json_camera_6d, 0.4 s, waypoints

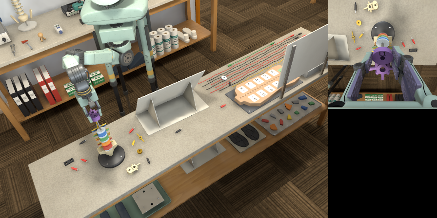R -326 27 1340, 12 69 71, -85 44 -29, 40. Base. Camera 2039, -11 -69 -71
{"arm": {"position": [-0.326, 0.027, 1.340], "rotation": [0.515, 0.569, -0.641, -0.849, 0.443, -0.289], "gripper": 0.040}, "base": [0.000, 0.000, 0.000]}

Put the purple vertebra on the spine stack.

{"arm": {"position": [-0.323, 0.044, 1.358], "rotation": [0.515, 0.569, -0.641, -0.849, 0.443, -0.289], "gripper": 0.036}, "base": [0.000, 0.000, 0.000]}
